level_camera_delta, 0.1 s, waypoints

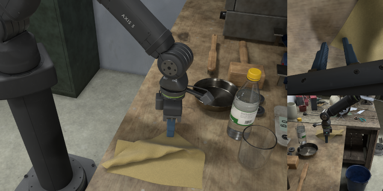R 74 594 589, 0 100 -3, -8 -3 -100, 34. Camera 608, 0 63 78, 100 1 0

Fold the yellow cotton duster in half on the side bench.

R500504499500500500492
